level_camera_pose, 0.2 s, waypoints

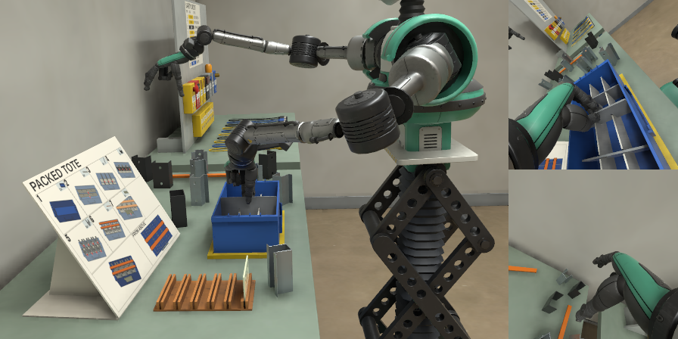R -303 176 1764, -20 98 3, -97 -21 14, 96, tips 15 -12 123, 23 106 124, 6 106 125, -10 40 66, -21 39 59. L -31 407 1292, -1 99 12, 7 12 -99, 0, tips 15 -41 124, 25 -51 126, 6 -54 125, -10 -43 56, -22 -42 51. Base. Camera 507, -1 25 97, 100 4 0
R424544691480598503403479514096t500500500i500500500m500500500r500500500l500500500 L492602573499599512507512401000t500500500i500500500m500500500r500500500l500500500 B500500500

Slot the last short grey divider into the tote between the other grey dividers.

Ri499500500l500500501 L492604573498599512508512401000t506462478i492522488m498518489r500501500
